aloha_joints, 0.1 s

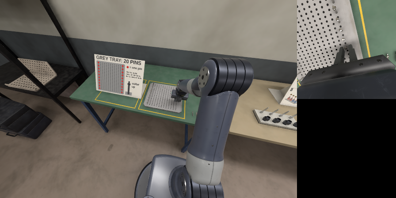R joints -10 41 89 -5 33 13, 571 81 37, 29 0 -96, 1 -100 0, 16. Torso joints 493. Base. Camera 16 173 665, 62 16 -77, 25 -97 0
[-0.177, 0.719, 1.560, -0.085, 0.574, 0.232, 0.15, 0.493, 0.000, 0.000, 0.000]

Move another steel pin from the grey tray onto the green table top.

[-0.176, 0.719, 1.559, -0.085, 0.576, 0.231, 0.07, 0.493, 0.000, 0.000, 0.000]
